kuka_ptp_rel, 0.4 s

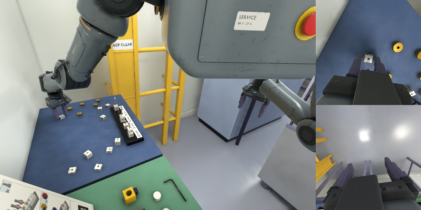R joints -20 8 5 125 32 -108 27, 300 -341 136, 0 0 -100, -87 -50 0, 94. L joints 25 33 33 36 -23 -65 30, 444 694 27, 9 11 -99, 79 -62 0, 40. Torso joints 606. Base. Camera -340 197 538, 86 -8 -50, -7 -100 3

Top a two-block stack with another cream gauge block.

L: PTP_REL {A1 1.54, A2 0.56, A3 -1.40, A4 -4.06, A5 1.81, A6 2.61, A7 -1.47}
